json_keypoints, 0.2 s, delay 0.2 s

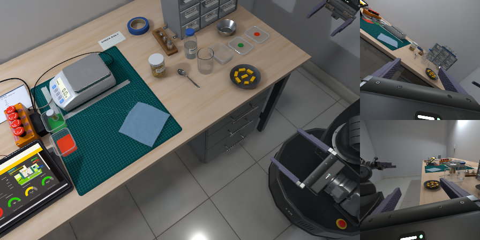R 466 -67 916, -6 99 -10, 99 7 13, 110. L 175 428 910, 99 7 -10, 10 -92 39, 106. Camera 84 824 1622, 44 -23 -87, -57 -82 -7
{"right": {"points": [472.8, -186.4, 927.6, 401.7, -71.6, 907.7, 530.3, -62.7, 924.3]}, "left": {"points": [56.1, 419.6, 921.0, 181.7, 370.0, 934.0, 168.9, 485.9, 885.0]}}

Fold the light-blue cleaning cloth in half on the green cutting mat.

{"right": {"points": [472.7, -186.4, 927.8, 401.7, -71.6, 907.8, 530.3, -62.7, 924.5]}, "left": {"points": [119.6, 461.1, 938.8, 243.6, 435.8, 921.8, 225.3, 516.5, 893.4]}}
